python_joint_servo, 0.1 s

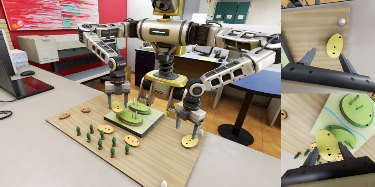R joints 86 18 -108 97 -96 72 33, 405 -32 116, 0 0 -100, -73 68 0, 64. L joints 88 66 -125 120 -112 59 42, 320 285 64, 0 -1 -100, 32 95 -1, 76. Torso joints 440. Base. Camera 894 417 496, -76 -50 -43, -56 82 4
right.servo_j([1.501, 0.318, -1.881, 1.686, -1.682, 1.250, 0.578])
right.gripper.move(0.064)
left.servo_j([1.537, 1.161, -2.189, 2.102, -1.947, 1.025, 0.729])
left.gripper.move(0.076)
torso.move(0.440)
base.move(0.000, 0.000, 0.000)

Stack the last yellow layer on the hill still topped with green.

right.servo_j([1.503, 0.233, -1.887, 1.688, -1.684, 1.250, 0.284])
right.gripper.move(0.054)
left.servo_j([1.497, 1.227, -2.157, 2.084, -1.954, 1.023, 0.751])
